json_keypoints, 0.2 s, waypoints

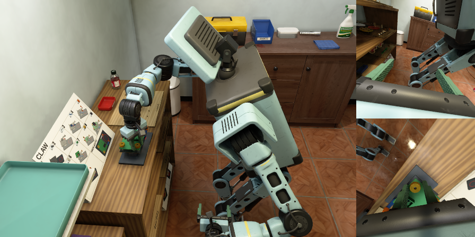R 504 96 956, 0 0 -100, 66 75 0, 36. L 166 287 753, -8 -96 -27, -100 8 1, 110. Base. Camera 260 990 1839, 5 -77 -63, -100 -2 -4
{"right": {"points": [504.0, 95.9, 1075.8, 485.4, 74.8, 955.8, 522.3, 116.7, 955.7]}, "left": {"points": [176.1, 402.3, 785.1, 101.2, 292.6, 753.5, 230.7, 281.7, 751.7]}, "base": [0.0, 0.0, 0.000]}

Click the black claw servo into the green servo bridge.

{"right": {"points": [503.9, 95.9, 1075.6, 485.3, 74.8, 955.7, 522.3, 116.7, 955.6]}, "left": {"points": [175.8, 402.2, 785.0, 100.9, 292.6, 753.4, 230.5, 281.6, 751.7]}}
